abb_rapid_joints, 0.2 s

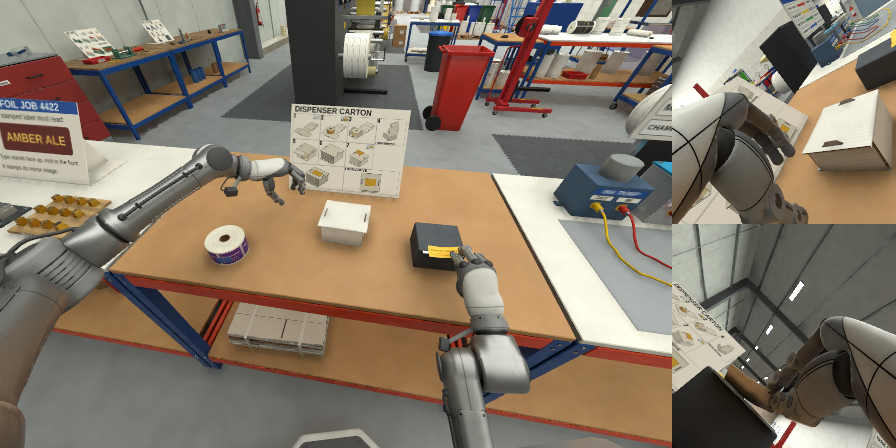R joints -25 -2 -2 131 -17 1 2, 479 -332 964, 92 -24 -32, 36 15 92, 0, tips 17 41 134, 26 53 135, 7 54 135, -11 47 60. L joints 57 43 -44 89 96 -46 -31, 735 60 988, 14 -40 -91, -31 85 -42, 51, tips 11 -5 133, 25 -72 135, 6 -72 136, -10 -56 129. Torso joints 724. Base. Camera 136 -8 1427, 72 -7 -69, -9 -100 0
T_ROB_R: MoveAbsJ [-25.0,-2.2,-2.2,130.9,-16.5,0.6,1.6], vmax, fine, tool0;
T_ROB_R: g_MoveTo 0.0;
T_ROB_R: Set_thumb [17.0,41.1,134.0];
T_ROB_R: Set_index [25.5,52.6,135.2];
T_ROB_R: Set_middle [6.8,53.8,135.1];
T_ROB_R: Set_ring [-10.8,46.9,60.3];
T_ROB_L: MoveAbsJ [56.7,42.5,-44.2,89.2,96.4,-46.2,-31.0], vmax, fine, tool0;
T_ROB_L: g_MoveTo 51.2;
T_ROB_L: Set_thumb [11.1,-4.5,133.4];
T_ROB_L: Set_index [24.9,-71.7,135.2];
T_ROB_L: Set_middle [6.3,-72.2,135.6];
T_ROB_L: Set_ring [-10.2,-56.2,128.7];
Set_torso [723.7];
Set_base [0.0,0.0,0.0];

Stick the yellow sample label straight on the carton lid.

T_ROB_R: MoveAbsJ [-24.5,-4.2,-2.3,133.2,-15.5,-2.5,3.5], vmax, fine, tool0;
T_ROB_R: Set_thumb [16.0,55.1,129.0];
T_ROB_R: Set_index [23.9,47.1,133.3];
T_ROB_R: Set_middle [6.3,48.8,132.8];
T_ROB_R: Set_ring [-10.8,47.0,60.3];
T_ROB_L: g_MoveTo 51.1;
T_ROB_L: Set_thumb [12.9,-4.5,133.6];
T_ROB_L: Set_index [24.3,-71.8,135.1];
T_ROB_L: Set_middle [6.3,-72.1,135.6];
T_ROB_L: Set_ring [-10.2,-56.5,129.1];
